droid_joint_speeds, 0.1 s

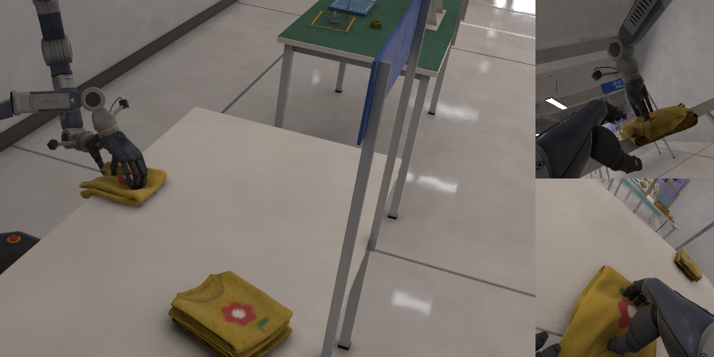R joints -4 26 -36 71 -10 -67 46, 543 -23 22, -3 -1 -100, 100 -8 -3, 78, tips 15 1 125, 21 94 125, 4 94 125, -12 88 122, -28 90 109. L joints -89 -13 41 51 30 65 -3, 438 50 4, 82 -44 -37, -39 5 -92, 78, tips 15 -3 126, 21 -94 127, 4 -97 125, -12 -100 122, -28 -100 105. Torso joints 655. Base. Camera 1479 -1483 1051, -29 82 -50, 91 39 11

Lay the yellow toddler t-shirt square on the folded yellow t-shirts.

[0.00, 0.00, 0.00, -0.01, 0.00, 0.00, 0.00, 0.19, 0.000, 0.000, 0.000, 0.000, 0.000, 0.000, 0.000, 0.000, 0.000, 0.000, 0.000, 0.000, 0.000, 0.000, 0.000, -0.20, 0.34, 0.84, -0.22, -0.73, -0.17, 0.33, 0.07, 0.000, 0.000, 0.000, 0.000, 0.000, 0.000, 0.000, 0.000, 0.000, 0.000, 0.000, 0.000, 0.000, 0.000, 0.000, -0.001, 0.000, 0.000, 0.00]
